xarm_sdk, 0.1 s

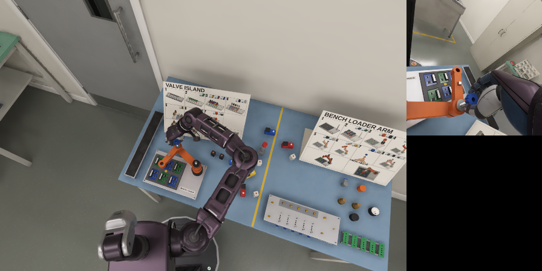R 485 -84 1023, 0 0 -100, -18 98 0, 20, tips 12 21 104, 20 53 105, 5 55 105, -9 35 47, -18 35 43. Base. Camera 35 -217 2076, 41 1 -91, -6 -100 -3
arm.set_servo_cartesian([484.6, -84.0, 1022.7, 179.9, 0.3, -169.8])
arm.set_gripper_position(212)
arm.move_thumb(12.4, 21.1, 104.1)
arm.move_index(19.6, 53.0, 105.4)
arm.move_middle(5.0, 54.7, 104.9)
arm.move_ring(-8.8, 35.2, 47.2)
arm.move_little(-18.3, 34.9, 42.9)
base.move(0.0, 0.0, 0.0)

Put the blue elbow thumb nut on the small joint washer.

arm.set_servo_cartesian([485.0, -83.7, 1017.1, 179.9, 0.3, -169.8])
arm.set_gripper_position(59)
arm.move_thumb(14.0, 41.5, 97.4)
arm.move_index(17.9, 41.4, 101.5)
arm.move_middle(4.5, 44.1, 100.8)
arm.move_ring(-8.9, 35.3, 47.0)
arm.move_little(-18.0, 35.0, 42.8)
base.move(-0.1, 0.0, 0.0)
